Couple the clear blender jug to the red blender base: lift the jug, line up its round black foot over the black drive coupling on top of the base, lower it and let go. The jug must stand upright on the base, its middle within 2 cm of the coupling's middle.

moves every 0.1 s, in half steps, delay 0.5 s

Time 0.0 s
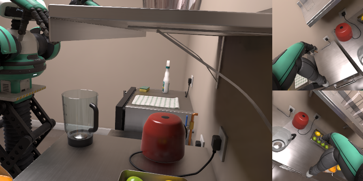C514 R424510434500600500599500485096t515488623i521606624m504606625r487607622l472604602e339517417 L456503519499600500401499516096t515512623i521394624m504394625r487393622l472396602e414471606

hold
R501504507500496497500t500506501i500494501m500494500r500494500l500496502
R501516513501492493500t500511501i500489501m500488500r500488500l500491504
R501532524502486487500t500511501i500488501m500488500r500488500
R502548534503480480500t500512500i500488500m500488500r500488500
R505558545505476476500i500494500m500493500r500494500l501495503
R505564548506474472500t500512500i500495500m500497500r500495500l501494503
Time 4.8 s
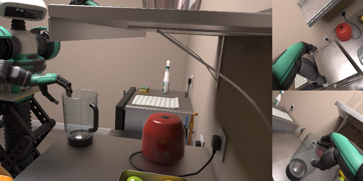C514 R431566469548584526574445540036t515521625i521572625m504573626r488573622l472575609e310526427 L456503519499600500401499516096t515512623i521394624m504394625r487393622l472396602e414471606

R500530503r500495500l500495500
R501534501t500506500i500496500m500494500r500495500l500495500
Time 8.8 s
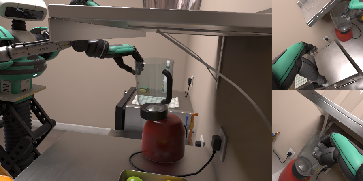C514 R502534457552582523576443530000t520543622i520557623m503549624r488549620l473560609e376528422 L456503519499600500401499516096t515512623i521394624m504394625r487393622l472396602e414471607

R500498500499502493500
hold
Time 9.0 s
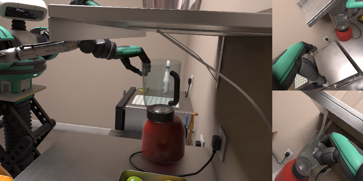C514 R507534456553582523576443529000t519543622i520558623m503549624r488549620l473559609e381528424 L456503519499600500401499516096t515512623i521394624m504394625r487393622l472396602e414471607

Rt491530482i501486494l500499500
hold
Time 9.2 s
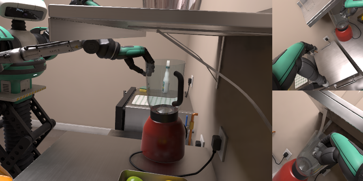C514 R510534456553582522576442530000t519543622i519558624m504549624r488549620l472559609e384528426 L456503519499600500401499516096t515512623i521394624m504394625r487393622l472396602e414471607

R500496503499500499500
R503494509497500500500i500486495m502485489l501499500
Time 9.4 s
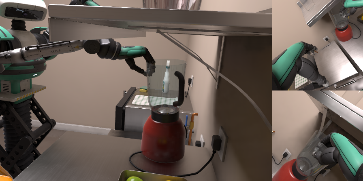C514 R510534456553582522576442530000t519543622i519558624m504549624r488549620l472558609e385528426 L456503519499600500401499516096t515512623i521394624m504394625r487393622l472396602e414471607

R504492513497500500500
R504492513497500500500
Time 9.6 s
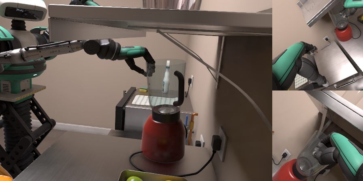C514 R510534456554581522576441529000t519543622i519558624m504549624r488548620l472558609e385529426 L456503519499600500401499516096t515512623i521394624m504394625r487393622l472396602e414471607

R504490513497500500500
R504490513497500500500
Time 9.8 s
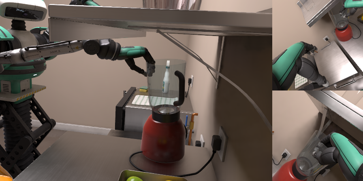C514 R510534456554581522576441529000t519543622i520558624m504549624r488549620l472558609e385529426 L456503519499600500401499516096t515512623i521394624m504394625r487393622l472396602e414471607

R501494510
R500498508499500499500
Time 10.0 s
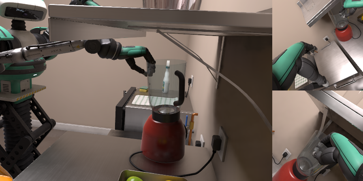C514 R511534456553582521577443529000t519543622i520558624m504549624r488549620l473557609e385528427 L456503519499600500401499516096t515512623i521394624m504394625r487393622l472396602e414471607

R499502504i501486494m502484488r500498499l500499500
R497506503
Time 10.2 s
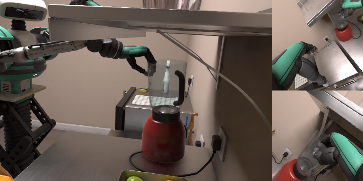C514 R511534457552583520578444530000t519543622i519558624m504549624r488548620l473557609e386528427 L456503519499600500401499516096t515512623i521394624m504394625r487393622l472396602e414471607

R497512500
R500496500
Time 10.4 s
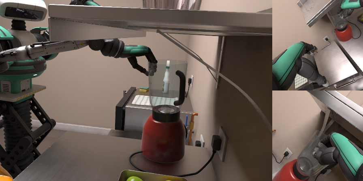C514 R512534459551584520578446530000t519543622i519558624m504549624r488548620l473557609e388527428 L456503519499600500401499516096t515512623i521394624m504394625r487393622l472396602e414471607

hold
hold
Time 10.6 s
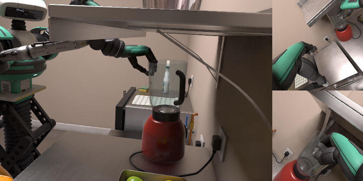C514 R512534459550584519579446530000t519543622i520558624m504549624r488548620l473557609e388527428 L456503519499600500401499516096t515512623i521394624m504394625r487393622l472396602e414471607

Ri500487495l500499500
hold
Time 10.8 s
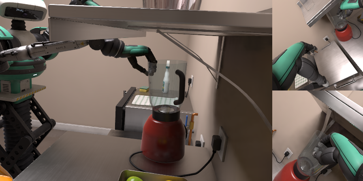C514 R511534459551584519579446530000t519544622i521558624m504549624r488548619l473556609e388527428 L456503520500600500401500516096t515512623i521394624m504394625r487393622l472396602e414471607

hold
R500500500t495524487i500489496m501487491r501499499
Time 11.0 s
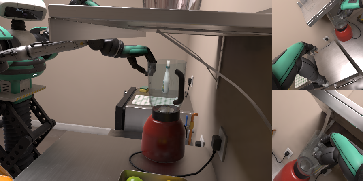C514 R511534459550584519579446530000t519544622i521558624m504549624r488548619l473556609e388527428 L456503520500600500401500516096t515512623i521394624m504394625r487393622l472396602e414471607

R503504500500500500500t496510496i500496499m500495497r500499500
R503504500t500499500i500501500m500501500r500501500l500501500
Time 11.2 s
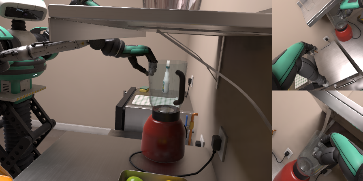C514 R512534459550584519579446530000t519543622i521558624m504549624r488548619l473556609e388527428 L456503519499600500401499516096t515512623i521394624m504394625r487393622l472396602e414471607

R504502499i500501500l500502500
R504498499t499498500i500501500m500502500r500502500l500503500
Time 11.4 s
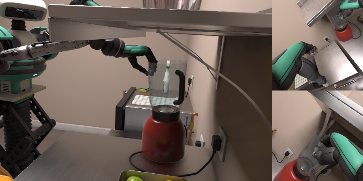C514 R512534459550584519579446530000t519543622i521558624m504549624r488548619l473556609e388527428 L456503519499600500401499516096t515512623i521394624m504394625r487393622l472396602e414471607

R506494497500500497500t499498500i500502500m500502500r500503500l500503500
R503488497501500493500t498493500i500505500m500506500r499507500l500504500
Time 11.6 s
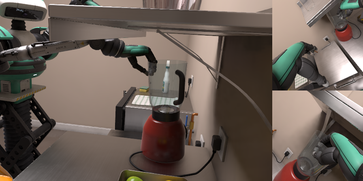C514 R512534459550584519579446530000t520543622i521558624m504549624r488548619l473556609e388527428 L456503519499600500401499516096t515512623i521394624m504394625r487393622l472396602e414471607

R501484499503500489500t496484501i500514500m500514500r500511501l498512500
R496482499504500482500t495479501i501522500m500516500r500516502l499516500
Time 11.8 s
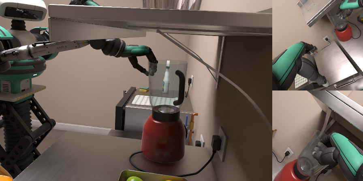C514 R512534459549585519579447530000t520542622i521560624m504550624r488549620l474556609e389527429 L456503520500600500401500516096t515512623i521394624m504394625r487393622l472396602e414471607

R496484499507500476500t497479501i500522500m500518501r500518502l500517500
R494486497510500470500t498481501i500518501m500521501r500520501l500518500
